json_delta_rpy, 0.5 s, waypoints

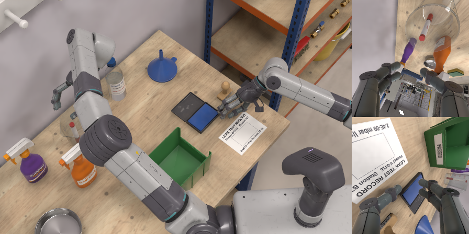R 542 127 959, -24 66 -71, -25 66 71, 34, tips 0 -27 146, 12 25 147, -12 25 147. L 488 651 1140, -47 55 -69, -50 -81 -31, 40, tips 0 29 146, 12 -28 147, -12 -28 147. Camera -355 321 2529, 50 -1 -87, -5 -100 -2

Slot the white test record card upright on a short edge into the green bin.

{"right": {"position": {"x": -17.1, "y": -17.2, "z": -28.5}, "rotation": {"roll": 0.0, "pitch": 0.0, "yaw": -0.1}, "grip": 0.28, "thumb": {"thumb_x": 0.0, "thumb_y": 0.0, "thumb_z": 0.1}, "index": {"index_x": 0.0, "index_y": 0.4, "index_z": 0.1}, "middle": {"middle_x": 0.0, "middle_y": 0.4, "middle_z": 0.1}}, "left": {"thumb": {"thumb_x": 0.0, "thumb_y": 0.1, "thumb_z": 0.0}, "index": {"index_x": 0.0, "index_y": -0.1, "index_z": -0.1}, "middle": {"middle_x": 0.0, "middle_y": -0.1, "middle_z": -0.1}}}
